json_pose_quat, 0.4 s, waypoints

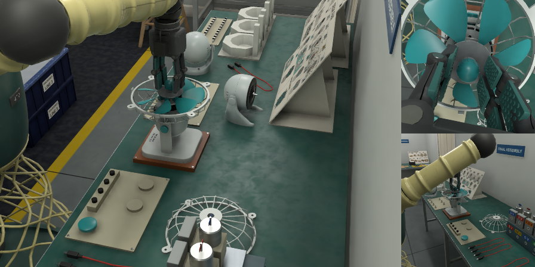R 604 73 215, 0 -2 -100, 96 -27 1, 39. Base. Camera 858 -1042 844, -13 81 -57, 99 15 -1
{"arm": {"position": [0.604, 0.073, 0.215], "rotation": [0.007, 0.796, 0.605, -0.003], "gripper": 0.039}, "base": [0.000, 0.000, 0.000]}

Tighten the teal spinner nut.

{"arm": {"position": [0.604, 0.073, 0.216], "gripper": 0.000}}
